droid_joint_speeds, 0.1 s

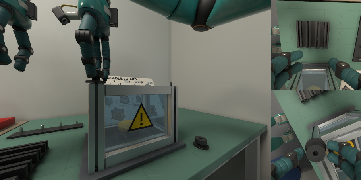R joints 127 45 -68 104 -68 98 -78, 395 -4 213, 1 0 -100, 98 -19 1, 38, tips 0 -28 146, 12 27 146, -12 27 146. L joints 136 72 -86 105 -61 94 70, 448 172 237, 0 0 -100, 99 13 0, 43, tips 0 31 145, 12 -30 146, -12 -30 146. Torso joints 420. Base. Head -17 0. Camera 187 -27 174, 96 -30 0, -30 -96 0

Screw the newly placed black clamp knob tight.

[-0.11, -0.04, 0.19, 0.00, -0.09, 0.14, -1.92, 0.69, 0.000, 0.000, 0.000, 0.000, 0.000, 0.000, 0.000, 0.000, 0.000, 0.02, 0.00, 0.01, -0.01, 0.01, 0.02, 0.00, 0.65, 0.000, 0.000, 0.000, 0.000, 0.000, 0.000, 0.000, 0.000, 0.000, -0.006, 0.000, 0.000, 0.00, 0.00, 0.00]
